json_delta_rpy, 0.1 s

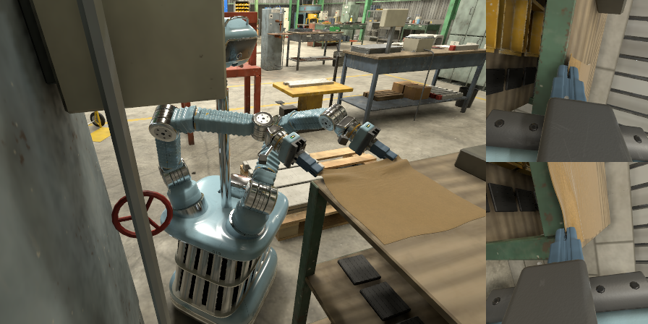R 156 416 909, 30 89 -34, 26 27 93, 2. L -24 603 911, 29 89 -35, 26 28 92, 2. Camera 860 537 1311, -78 -39 -48, -45 89 -1

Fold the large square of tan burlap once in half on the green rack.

{"right": {"position": {"x": -4.1, "y": -3.2, "z": 7.3}, "rotation": {"roll": -0.2, "pitch": 0.5, "yaw": 0.0}, "grip": 0.00}, "left": {"position": {"x": -4.3, "y": -5.0, "z": 6.4}, "rotation": {"roll": -0.5, "pitch": 0.6, "yaw": 0.0}, "grip": 0.00}}
